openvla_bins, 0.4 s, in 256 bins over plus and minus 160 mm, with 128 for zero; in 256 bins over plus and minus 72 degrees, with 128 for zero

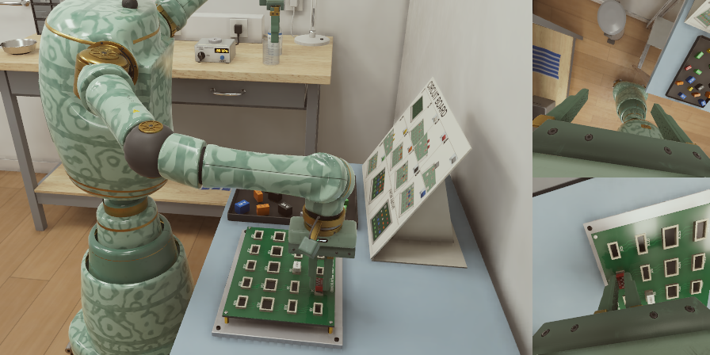R 95 185 912, 0 88 48, -99 -6 12, 12. L 26 -410 1457, 0 88 48, -4 48 -88, 110. Base. Camera 654, 0 -88 -48

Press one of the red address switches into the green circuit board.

129 131 130 128 128 128 0 128 128 128 128 128 128 255 128 128 128
